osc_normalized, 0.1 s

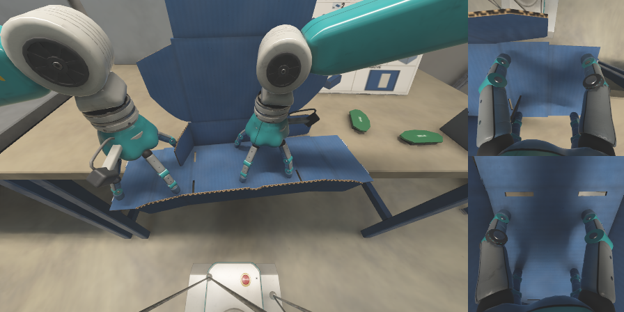R 392 -66 812, 0 0 -100, -78 62 0, 126, tips 0 -73 123, 73 0 123, 0 73 123, -73 0 123. L 341 170 837, 0 -1 -100, -79 62 -1, 126, tips 0 73 123, 73 0 123, 0 -72 123, -73 0 123. Base. Head 0 50. Camera 152 0 1106, 64 0 -77, 0 -100 0

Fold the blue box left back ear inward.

[0.000, 0.000, 0.000, 0.000, 0.000, 0.000, -0.88, 0.000, 0.000, 0.000, 0.000, 0.000, 0.000, 0.000, 0.000, 0.000, 0.000, 0.000, 0.000, 0.000, -0.049, -0.001, 0.000, 0.000, 0.000, -1.00, 0.000, 0.000, 0.000, 0.000, 0.000, 0.000, 0.000, 0.000, 0.000, 0.000, 0.000, 0.000, 0.000, 0.000, 0.000, 0.000, 0.000]
